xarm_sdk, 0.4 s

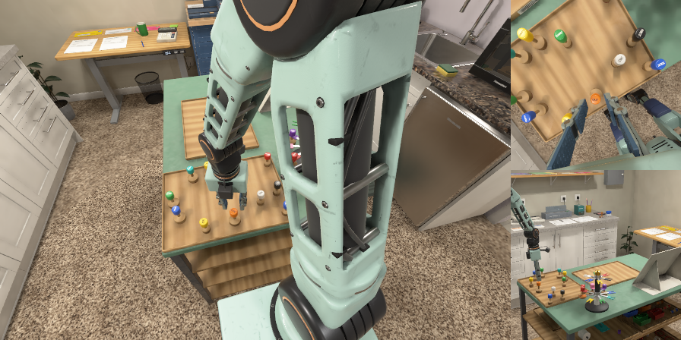R 359 86 119, 10 -3 -99, -32 -95 0, 40. Base. Head -15 50. Camera -6 115 703, 62 -17 -77, -26 -97 0
arm.set_servo_cartesian([358.9, 86.2, 118.6, 179.9, -5.8, -18.4])
arm.set_gripper_position(244)
base.move(0.0, 0.0, 0.0)
head.move(-15.0, 50.0)

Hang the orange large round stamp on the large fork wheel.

arm.set_servo_cartesian([358.7, 88.8, 107.8, 179.9, -5.8, -17.9])
base.move(0.0, 0.2, 0.0)
head.move(-14.9, 49.9)
